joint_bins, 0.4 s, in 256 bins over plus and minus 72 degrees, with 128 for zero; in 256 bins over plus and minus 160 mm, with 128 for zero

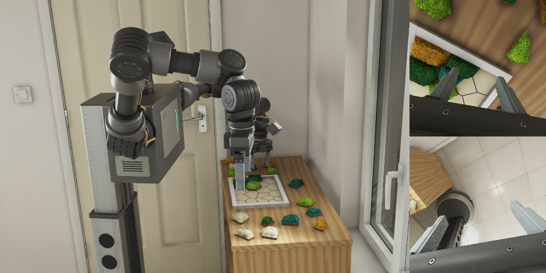R joints -18 144 16 105 -62 45 134, 448 -446 433, 0 0 -100, 0 -100 0, 110. L joints 88 76 -110 100 -68 -4 51, 393 554 77, 0 -1 -100, 88 47 0, 65. Torso joints 761. Base. Camera 600 -1557 895, -21 93 -30, 98 20 -5

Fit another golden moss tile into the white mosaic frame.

128 128 128 128 128 128 128 255 131 123 119 80 133 148 72 150 128 128 128 128
